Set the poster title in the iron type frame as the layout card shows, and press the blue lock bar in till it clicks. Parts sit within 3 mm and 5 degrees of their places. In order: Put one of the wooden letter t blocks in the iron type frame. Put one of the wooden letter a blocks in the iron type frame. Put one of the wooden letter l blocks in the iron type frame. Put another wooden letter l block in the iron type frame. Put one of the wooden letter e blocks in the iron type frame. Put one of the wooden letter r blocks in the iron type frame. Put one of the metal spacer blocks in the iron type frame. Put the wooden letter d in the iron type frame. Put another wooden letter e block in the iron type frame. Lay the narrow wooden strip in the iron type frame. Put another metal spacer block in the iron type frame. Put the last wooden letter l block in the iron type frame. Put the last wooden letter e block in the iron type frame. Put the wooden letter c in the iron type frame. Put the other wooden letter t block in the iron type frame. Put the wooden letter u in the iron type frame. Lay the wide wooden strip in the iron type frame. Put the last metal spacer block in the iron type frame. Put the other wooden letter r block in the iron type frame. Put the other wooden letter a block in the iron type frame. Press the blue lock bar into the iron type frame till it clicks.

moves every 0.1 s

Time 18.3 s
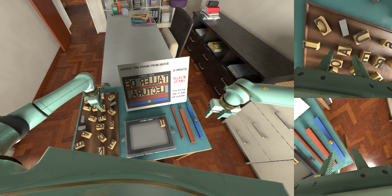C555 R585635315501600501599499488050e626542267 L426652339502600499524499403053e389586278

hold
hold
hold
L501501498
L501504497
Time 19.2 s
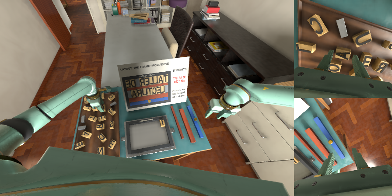C555 R585635315501600501599499488050e626542267 L427658338502600499524499403053e392589277

L500506500
L500502500500500500460
L500500500500500500460
L500500500500500500490
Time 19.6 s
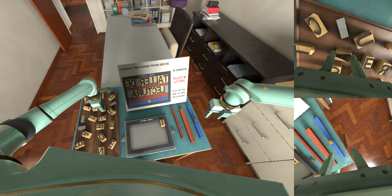C555 R585635315501600501599499488050e626542267 L427660338502600499524499403041e392590277

L500500499500500500490
L500499499500500500490
L500495500
L500490500
L500482500
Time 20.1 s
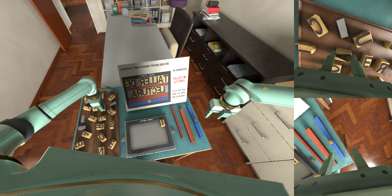C555 R585635315501600501599499488050e626542267 L427657338502600499524499403041e392589277

L503477498
L515478495
L530483491
L548492486499501500500
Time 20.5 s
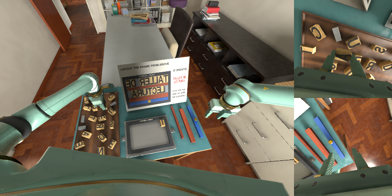C555 R585635315501600501599499488050e626542267 L436649336502600500524499403041e391587279

L562498481499502500500
L570500479e535520511
L572499478500501500500
L573499478500502500500
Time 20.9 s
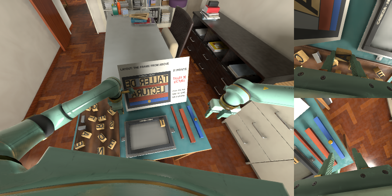C555 R585635315501600501599499488050e626542267 L464649327501600499522499403041e404594283

L573499478
L572499478
L571500478500501499500e556512506
L570500478500502499500e558510503
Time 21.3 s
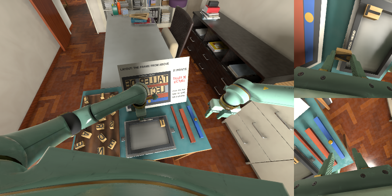C555 R585635315501600501599499488050e626542267 L494649318501600498520498402041e426599288

L567501478e557506501
L553503483501501500500
L537506488
L519507494500501499500
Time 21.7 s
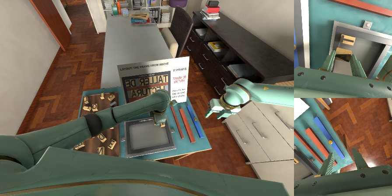C555 R585635315501600501599499488050e625542267 L515651312501600499519499402041e445601288

L507507497
hold
hold
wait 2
L500500499
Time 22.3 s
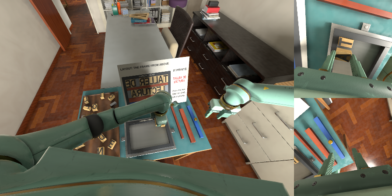C555 R585635315501600501599499488050e626542267 L515652311502600499518498402041e447601287

L500500498
L500500497
L500502497
L500508498
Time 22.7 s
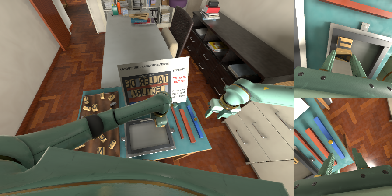C555 R585635315501600501599499488050e626542267 L515653310501600499518498402041e447601287

L500513499
L501513500
L502511501
L502506502
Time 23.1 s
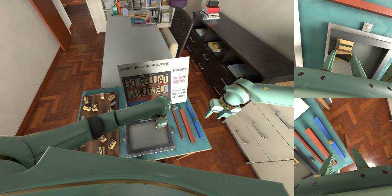C555 R585635315501600501599499488050e626542267 L516658311501600498518498402041e448602286

L502502502
hold
L501499501
hold
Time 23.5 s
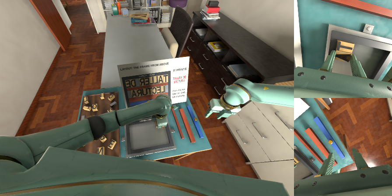C555 R585635315501600501599499488050e626542267 L517659311501600499518498402041e448602286

hold
hold
L500500499500500500514
L500500499500500500508
hold
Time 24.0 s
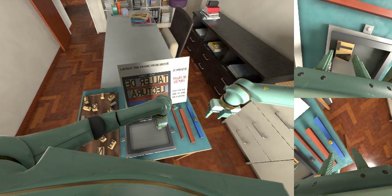C555 R585635315501600501599499488050e626542267 L517659311501600499518498402053e448601286

hold
L500497500
L499493500
L496488501500499500500
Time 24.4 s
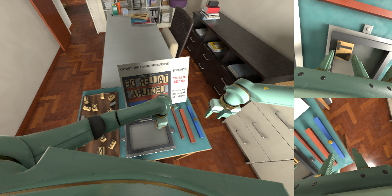C555 R585635315501600501599499488050e626542267 L517657311502600499518498402049e448601286

L490483502500497500500
L477483505500493500500
L459489509500488500500
L442496512500483501500
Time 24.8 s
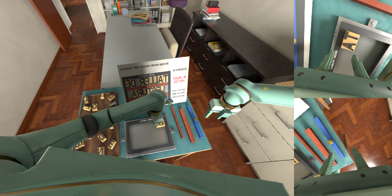C555 R585635315501600501599499488050e625542267 L507651314502600499528499404049e439601287

L430500514500480501500
L425500516500479500503e441496488
L425500516499479500500e443493485
L425500516499479500500
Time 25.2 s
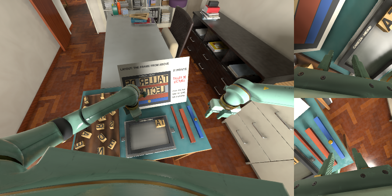C555 R585635315501600501599499488050e626542267 L478651320502600500554498416052e415600283

L426500516500478501500
L426500517500478501500
L427500517500479501500
L427500516500479500500e464482484
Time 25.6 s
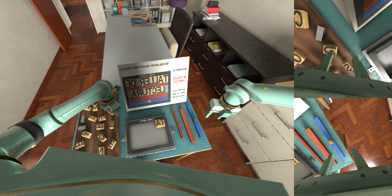C555 R585635315501600501599499488050e626542267 L448651328502600500578499437052e396593276

L427500516500479500500e469482484
L427500516500479500500
L428499517500479501500
L436500515500481501500
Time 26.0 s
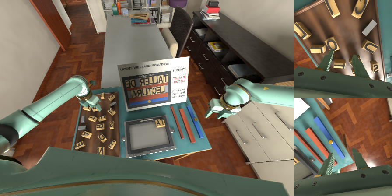C555 R585635315501600501599499488050e626542267 L418651336502600500593498464052e384585271

L449501512500485500500
L465501507501490500500
L481501503501495501500
L494502501
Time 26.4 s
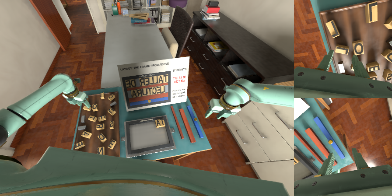C555 R585635315501600501599499488050e626542267 L402652339502600501598498479052e381582270

hold
hold
L500499499
hold
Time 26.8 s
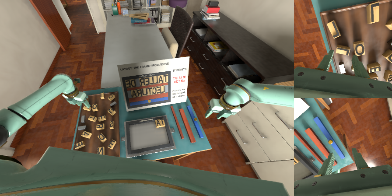C555 R585635315501600501599499488050e626542267 L401652339501600501598499479052e381582270

L500501500
L500505500500499500500
L500510500
L499516500
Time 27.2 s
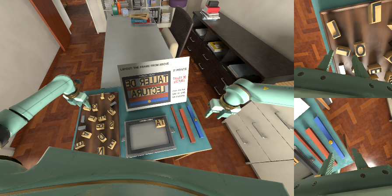C555 R585635315501600501599499488050e626542267 L401654339501600501598499480052e382583271

L499516499
L500512499
L500506500
L500502500
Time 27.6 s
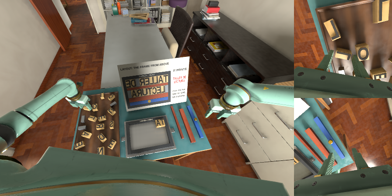C555 R585635315501600501599499488050e626542267 L401659339501600501598499480052e384585271

L500500500500500500460
L500499499500500500460
L500499500500500500460
L500499500500500500490
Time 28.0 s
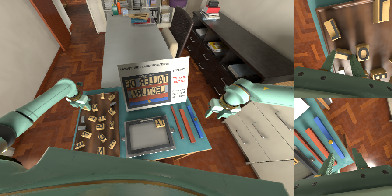C555 R585635315501600501599499488050e626542267 L401659339501600501598499480041e384585271

L500497500500500500490
L500493500500500500490
L500486500
L501479499
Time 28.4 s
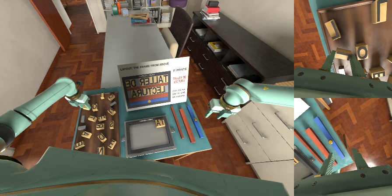C555 R585635315501600501599499488050e626542267 L401657340501600501598499480041e383584271

L509477497500503500500
L522480493500507500500
L540488489500512500500e504505500
L557495485499517500500
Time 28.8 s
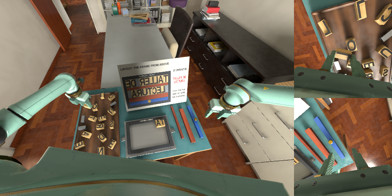C555 R585635315501600501599499488050e626542267 L410649337501600501596499471041e381582270

L568499482499521499500
L572499482500522499500
L573499481500523500500
L573499480500523500500e534522515
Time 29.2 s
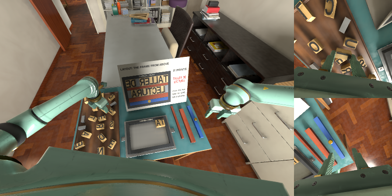C555 R585635315501600501599499488050e626542267 L439649329501600501582499442041e390589274

L573499480499523500500e539522515
L573500479499523499500e543521515
L573499480500523499500e547518516
L572500481500522500500e551515515
